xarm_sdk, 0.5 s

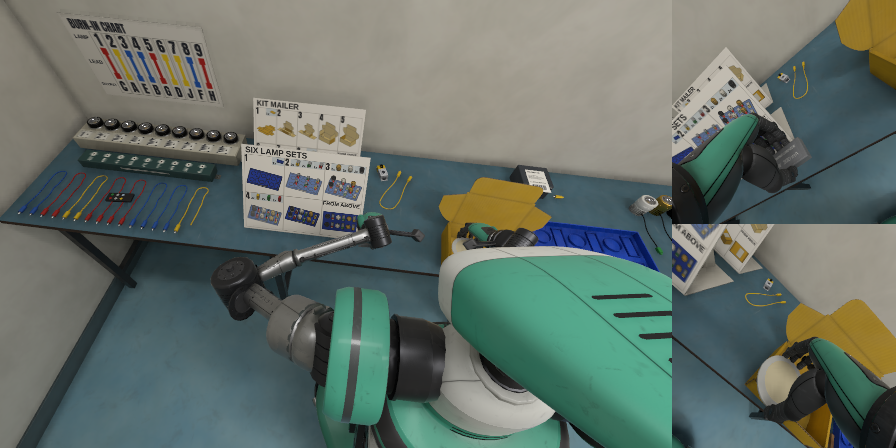R 421 -133 964, 0 1 -100, 99 15 0, 81, tips 15 1 125, 21 96 126, 4 97 125, -13 91 121, -28 93 108. L 418 148 963, 0 0 -100, -100 -2 0, 31, tips 15 -23 124, 21 -69 125, 4 -69 125, -12 -68 122, -28 -65 109. Base. Camera -94 241 1746, 58 2 -82, 11 -99 5
right.set_servo_cartesian([421.1, -132.8, 964.1, -180.0, -0.3, 98.8])
right.set_gripper_position(716)
right.move_thumb(15.4, 0.9, 124.9)
right.move_index(20.9, 96.3, 126.2)
right.move_middle(4.2, 97.2, 125.3)
right.move_ring(-13.2, 91.3, 121.3)
right.move_little(-27.8, 93.4, 107.7)
left.set_servo_cartesian([417.7, 147.5, 963.3, -179.8, 0.0, -89.1])
left.set_gripper_position(272)
left.move_thumb(15.2, -23.5, 124.0)
left.move_index(20.6, -69.3, 125.4)
left.move_middle(4.3, -69.1, 125.3)
left.move_ring(-11.9, -68.2, 121.6)
left.move_little(-27.6, -65.0, 109.4)
base.move(0.0, 0.0, 0.0)

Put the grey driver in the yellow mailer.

right.set_servo_cartesian([420.9, -132.1, 964.6, -180.0, -0.2, 98.8])
right.set_gripper_position(586)
right.move_thumb(15.9, 19.8, 124.9)
right.move_index(19.9, 86.4, 126.8)
right.move_middle(4.9, 89.0, 125.3)
right.move_ring(-12.6, 90.9, 121.7)
right.move_little(-27.9, 93.5, 108.0)
left.set_servo_cartesian([417.4, 148.4, 963.5, -179.8, -0.1, -89.1])
left.set_gripper_position(142)
left.move_thumb(16.3, -43.5, 118.9)
left.move_index(20.8, -57.1, 122.6)
left.move_middle(3.7, -63.9, 123.3)
left.move_ring(-11.5, -64.7, 120.7)
left.move_little(-27.7, -64.9, 109.4)
base.move(-0.2, -95.9, 0.1)
